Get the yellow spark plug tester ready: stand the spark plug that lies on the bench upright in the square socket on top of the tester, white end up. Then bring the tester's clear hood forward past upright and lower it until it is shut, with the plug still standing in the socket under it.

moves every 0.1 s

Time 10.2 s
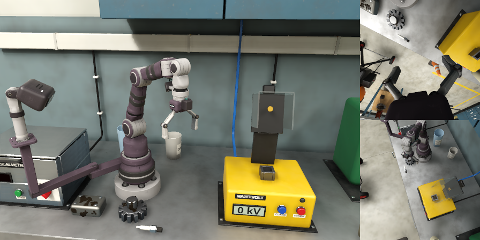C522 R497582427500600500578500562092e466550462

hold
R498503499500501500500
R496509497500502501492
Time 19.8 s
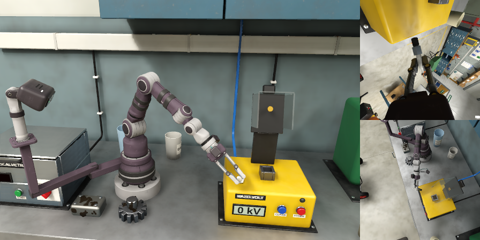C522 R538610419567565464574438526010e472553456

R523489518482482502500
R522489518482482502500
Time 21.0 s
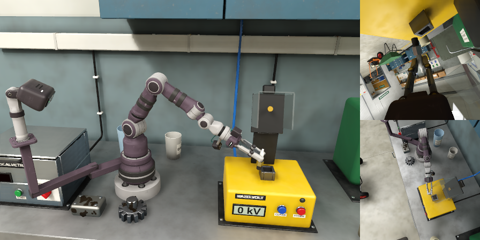C522 R557603437584545471541481589010e478554460

R516498519480485499500
R518500518482487499500
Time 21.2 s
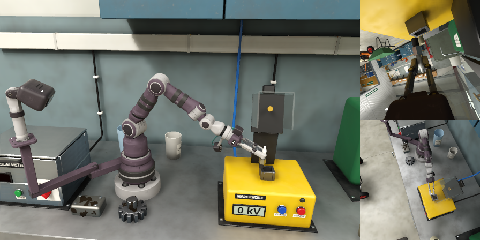C522 R559603440587541473533491594010e480555460

R519501516486490498500
R515502511491494499500
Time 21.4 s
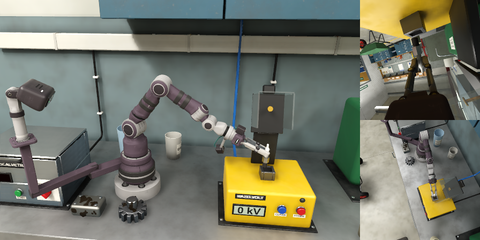C522 R562603442589539475528498596010e482556460

R510502506
R505501503
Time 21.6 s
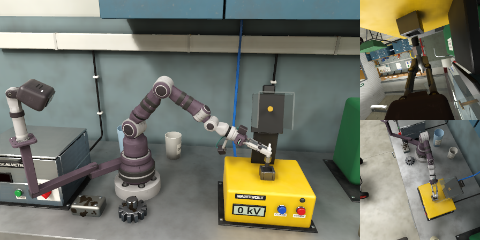C522 R564604443589538475527500596010e483557460

R503500501
hold
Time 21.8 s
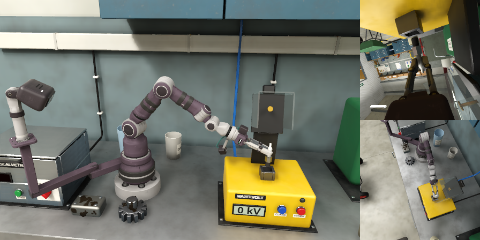C522 R564604443589538475527500596010e484558460

hold
hold
R500502500
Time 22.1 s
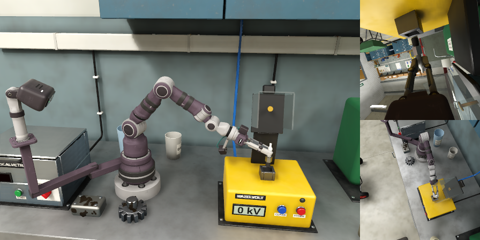C522 R564604443589538475527500596010e484558460

R500505499
R500510499
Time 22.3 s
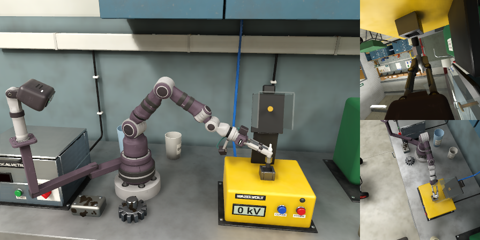C522 R565604443589538475527500596010e484558460

R499514499
R499516500
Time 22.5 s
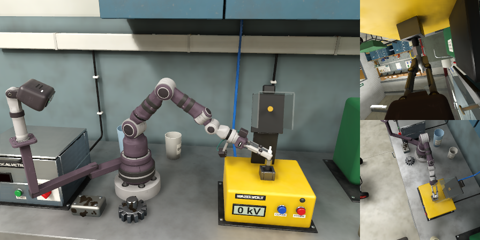C522 R564607443589538475527500596010e485559460

R499518500
R500516500
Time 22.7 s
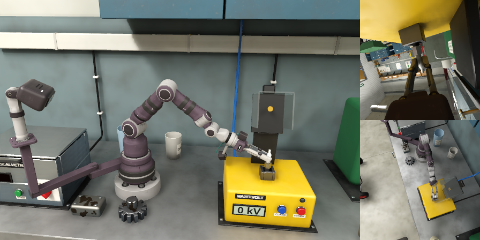C522 R564610443589538475527500596010e486560459

R500515500
R500511500
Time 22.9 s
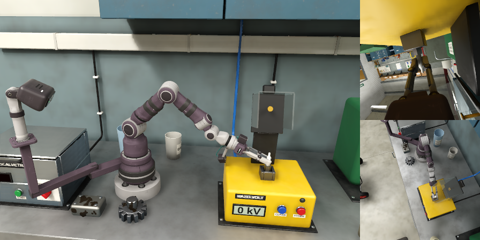C522 R564612443589538475527500596010e487561459

R500508500
hold
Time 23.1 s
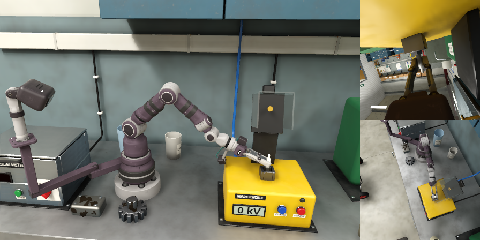C522 R564613443589538475527500596010e488562458

hold
hold
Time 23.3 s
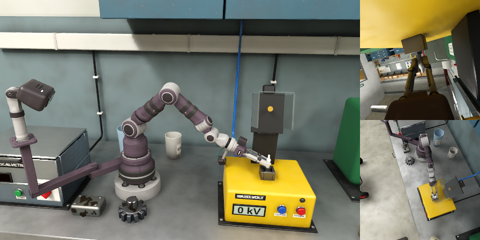C522 R564613443589538475527500596010e488562458

R500501500500499500519
hold
